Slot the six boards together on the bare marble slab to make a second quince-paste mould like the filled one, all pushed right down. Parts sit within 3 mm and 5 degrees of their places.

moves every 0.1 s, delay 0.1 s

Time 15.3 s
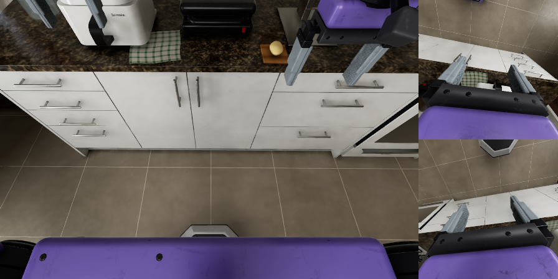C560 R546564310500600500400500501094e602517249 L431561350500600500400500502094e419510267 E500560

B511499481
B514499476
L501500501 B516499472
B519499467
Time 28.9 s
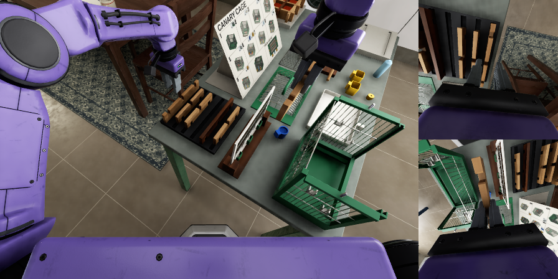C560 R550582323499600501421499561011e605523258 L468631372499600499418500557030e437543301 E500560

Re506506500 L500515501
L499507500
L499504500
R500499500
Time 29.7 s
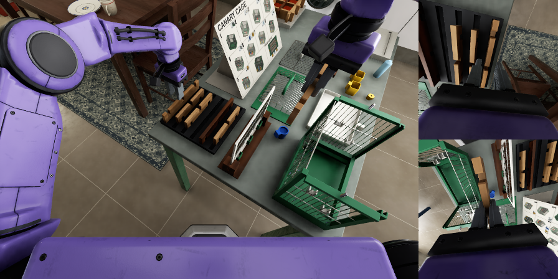C560 R553581321500600500421500562011e609527257 L469639372500600500418500557030e439547303 E500560

L500513500
L501523500
L500529500
L500528500
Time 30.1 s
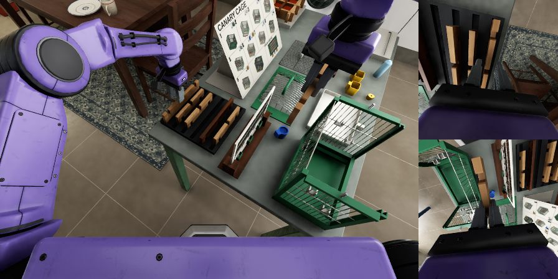C560 R553581321500600500421500562011e609527257 L469645372500600500418500557030e439550304 E500560

L500522500
L500512500
hold
hold
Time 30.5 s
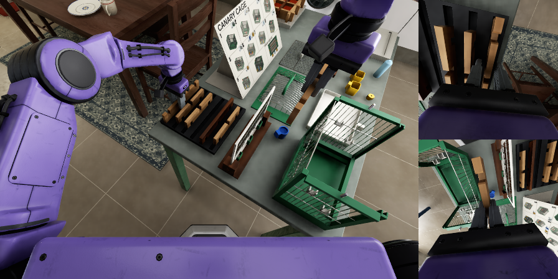C560 R553581321500600500421500562011e609527257 L469652372500600500418500557030e440555305 E500560

L500500499500500499470
hold
hold
L500499500
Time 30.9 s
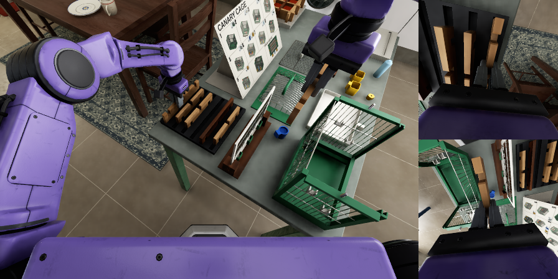C560 R553581321500600500421500562011e609527257 L469652372500600500418500557012e440555305 E500560

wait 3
L500493500
L500485500
L500473500
L500465499
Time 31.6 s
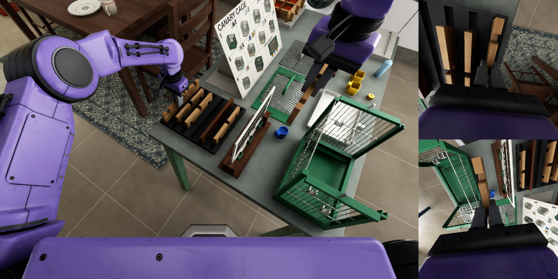C560 R553581321500600500421500562011e609527257 L469650372501600500418500557011e440554305 E500560

L500454499
L499447498
L495442493
L490442487
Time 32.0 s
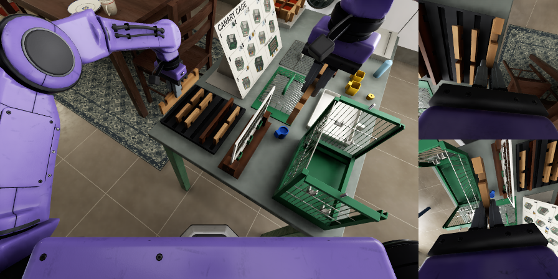C560 R553581321500600500421500562011e609527257 L469635372501600500418500557011e438545302 E500560

L483446478500501500500e478460475
L477451471500502500500e473460471
L472456465e470462467
L471458463499502500500e471464464
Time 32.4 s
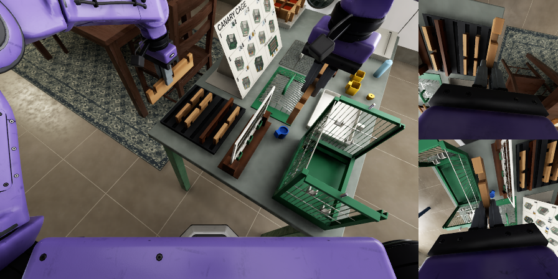C560 R553581321500600500421500562011e608527257 L463615365501600501419500558011e431530293 E500560

L470459462e471469462
L470459463499502501500e472473460
L470460462
L471460463499502501500
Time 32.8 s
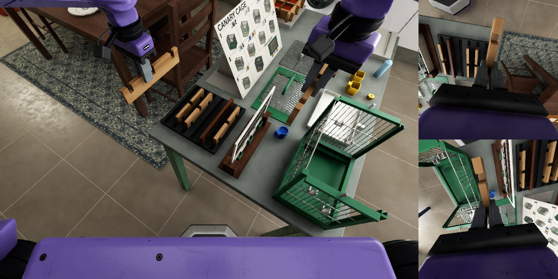C560 R553581321500600500421500562011e609527257 L453600352501600501420500560011e420518279 E500560

L472462464
L474465467499501500500
L480473475499501500500
L486482483
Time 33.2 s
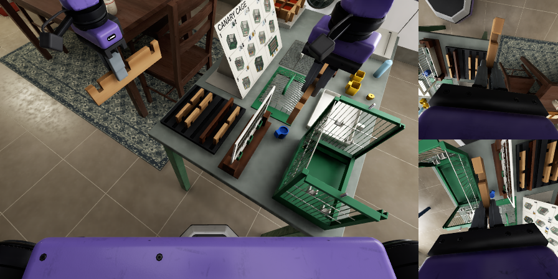C560 R553581321500600500421500562011e609527257 L442586340500600501421499561011e411511264 E500560

L493491491
hold
hold
hold
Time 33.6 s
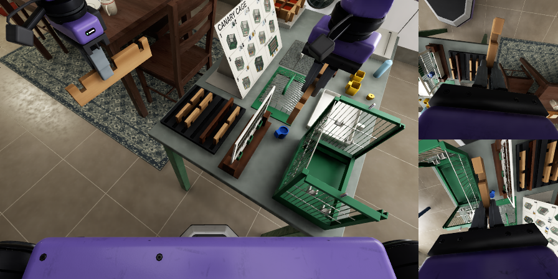C560 R553581321500600500421500562011e609527257 L439581335500600500421500562011e408510258 E500560

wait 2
B500500498
B500500493
B499500487
B499500482
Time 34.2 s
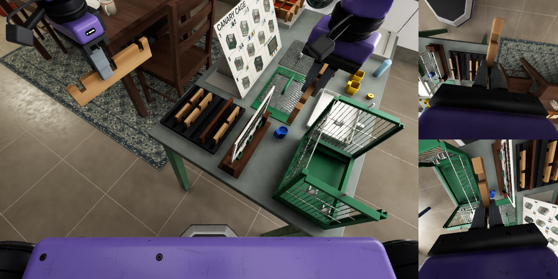C560 R553581321500600500421500562011e609526257 L439581335500600500421500562011e409510258 E500560

B499500478
R501500499 B499500473
B498500468
B498500463
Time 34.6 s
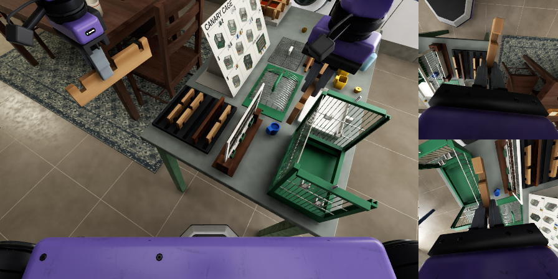C560 R553581321500600500421500562011e609527257 L439581335500600500421500562011e409510258 E500560

L501499500 B498500458
B498500454
B497500449
B497500445
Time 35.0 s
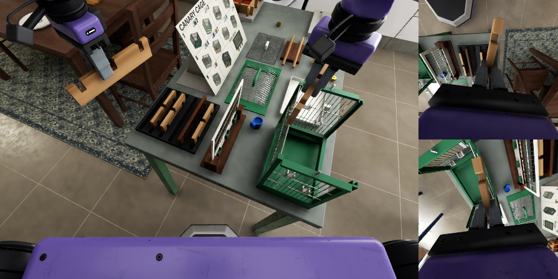C560 R554581321500600500421500562011e609527257 L439581335500600500421500562011e409510259 E500560

R501499499 B497500441
B497500438
B497500434
L501499500 B496500430
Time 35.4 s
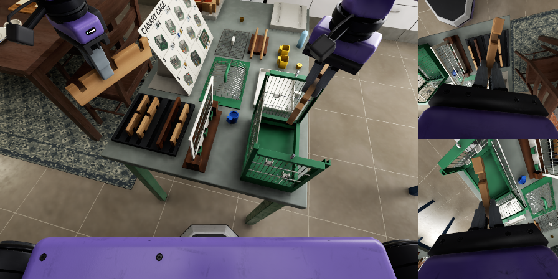C560 R554581320500600500421500562011e609527257 L439581335500600500421500562011e409510258 E500560

B496500427
B496500424
B496500421
R500500499500501500500 L500500500500501500500 B496500419
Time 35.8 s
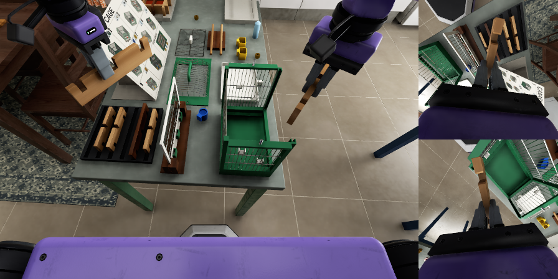C560 R554581320500600500421500562011e610527254 L439581335500600500421500562011e410510261 E500560

B496500417
B496500414
R500499500 B495500412
B495500411
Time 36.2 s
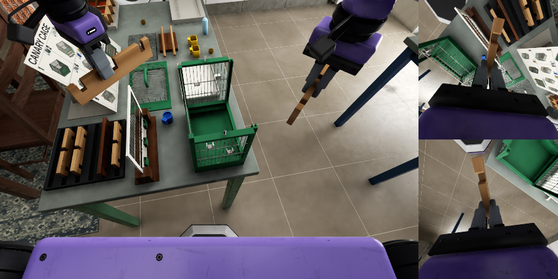C560 R554581320500600500422500562011e609527257 L439581335500600500422500562011e409510259 E500560

B495500410
B495500409
B495500408
B495500407
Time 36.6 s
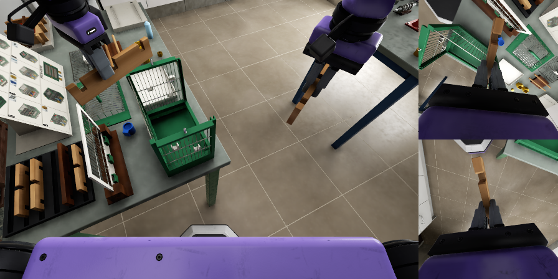C560 R554581320500600500422500562011e609527257 L439581335500600500422500562011e409510259 E500560

B495500407
B495500408
B496500408
B496500409
